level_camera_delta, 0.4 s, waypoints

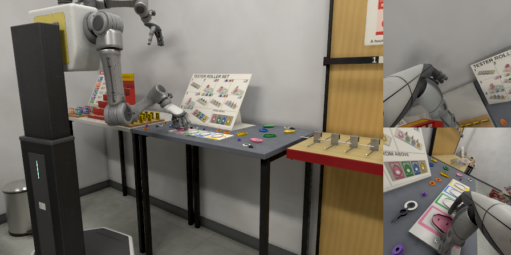R -61 326 1627, 14 98 17, 78 -1 -62, 33, tips 14 16 125, 16 85 126, 7 47 79, -11 45 68. L -219 -152 1999, 0 100 0, -51 0 -86, 104, tips 9 10 133, 25 -112 135, 7 -113 135, -11 -113 131. Base. Camera 1196, -1 19 98, 100 3 0

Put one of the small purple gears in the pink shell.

R500494500500499501499t500501500i500500500m500500501r500498503 L500500500500500500500
